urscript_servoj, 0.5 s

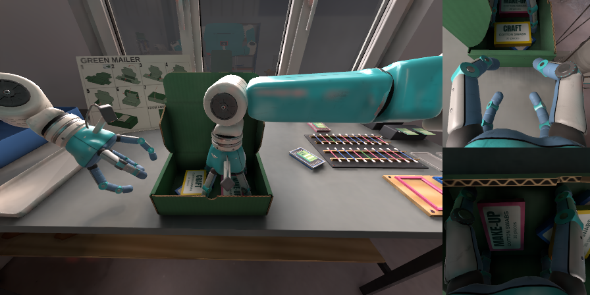R joints 62 15 -73 81 61 -84 32, 410 -11 753, 0 0 -100, 72 69 0, 126, tips 0 -73 123, 73 0 124, 0 73 124, -73 0 123. L joints 34 58 -50 105 98 -53 78, 403 180 810, 0 -69 -72, -71 -51 49, 65, tips 0 40 123, 39 0 123, 0 -39 123, -40 0 123. Torso joints 432. Base. Head 0 35. Camera 164 0 1042, 82 0 -57, 0 -100 0
servoj([1.0803, 0.2645, -1.2731, 1.4223, 1.0733, -1.4719, 0.5642]) # right
rq_move(0) # right
set_thumb([0.000, -0.073, 0.123]) # right
set_index([0.073, 0.000, 0.124]) # right
set_middle([0.000, 0.073, 0.124]) # right
set_ring([-0.073, 0.000, 0.123]) # right
servoj([0.5970, 1.0124, -0.8731, 1.8254, 1.7129, -0.9284, 1.3544]) # left
rq_move(123) # left
set_thumb([0.000, 0.040, 0.123]) # left
set_index([0.039, 0.000, 0.123]) # left
set_middle([0.000, -0.039, 0.123]) # left
set_ring([-0.040, 0.000, 0.123]) # left
set_torso([0.432])
set_base([0.000, 0.000, 0.0000])
set_head([-0.0009, 0.6106])

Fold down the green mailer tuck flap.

servoj([1.0902, 0.2708, -1.2648, 1.4392, 1.0827, -1.4901, 0.5709]) # right
rq_move(36) # right
set_thumb([0.000, -0.060, 0.127]) # right
set_index([0.054, 0.000, 0.128]) # right
set_middle([0.000, 0.055, 0.128]) # right
set_ring([-0.054, 0.000, 0.128]) # right
servoj([0.6015, 0.9330, -0.9162, 1.7799, 1.6476, -0.8988, 1.3729]) # left
rq_move(122) # left
